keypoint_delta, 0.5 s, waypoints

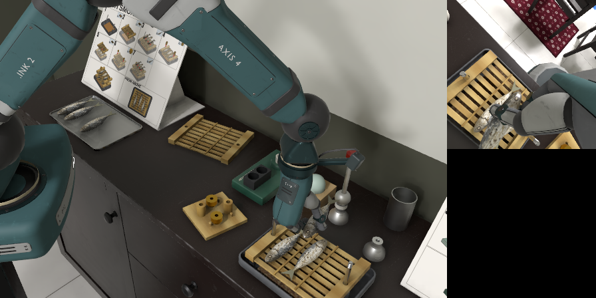R 156 609 599, 39 81 44, -56 58 -58, 0, tips 52 42 119, 20 50 122, 5 40 64. Base. Camera 1597, 0 60 80, 100 -1 0

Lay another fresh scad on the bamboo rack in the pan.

R514532460515500484512500488t491506501i500497499m500500500 B500500500
